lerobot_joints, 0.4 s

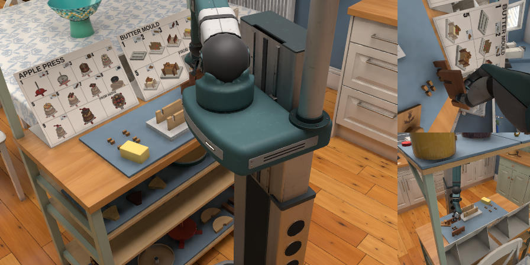R joints 109 74 74 -17 -50, -190 -668 129, -55 -18 -81, 32 -95 -1, 5, tips 15 36 125, 21 56 126, 5 56 126. Torso joints 844. Base. Camera 482 780 961, -33 -74 -59, -90 43 -4
{"j1.pos": 109.2, "j2.pos": 73.6, "j3.pos": 73.9, "j4.pos": -16.8, "j5.pos": -50.1, "grip.pos": 5, "thumb_x.pos": 15.3, "thumb_y.pos": 36.4, "thumb_z.pos": 124.5, "index_x.pos": 20.7, "index_y.pos": 56.4, "index_z.pos": 125.5, "middle_x.pos": 4.6, "middle_y.pos": 55.8, "middle_z.pos": 125.9, "t1.pos": 844.1, "forward.pos": 0.0, "left.pos": 0.0, "turn_left.pos": 0.0}

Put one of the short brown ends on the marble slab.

{"j1.pos": 109.2, "j2.pos": 70.4, "j3.pos": 76.2, "j4.pos": -15.7, "j5.pos": -50.1, "grip.pos": 0, "thumb_x.pos": 16.2, "thumb_y.pos": 52.3, "thumb_z.pos": 118.8, "index_x.pos": 20.1, "index_y.pos": 46.4, "index_z.pos": 121.7, "middle_x.pos": 4.9, "middle_y.pos": 48.7, "middle_z.pos": 122.9, "t1.pos": 844.1, "forward.pos": 0.0, "left.pos": 0.0, "turn_left.pos": 0.0}
